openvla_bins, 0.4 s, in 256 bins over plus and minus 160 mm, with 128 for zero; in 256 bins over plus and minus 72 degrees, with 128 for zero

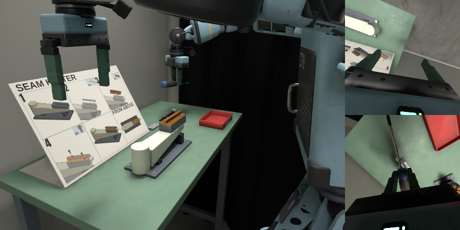R 19 -154 1105, -1 94 33, 66 25 -71, 26. L -166 -55 441, -1 94 33, -36 30 -88, 110. Base. Camera 1239, 1 -94 -33

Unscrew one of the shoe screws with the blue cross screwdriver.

128 128 128 128 128 128 0 128 128 128 128 128 128 255 103 131 128
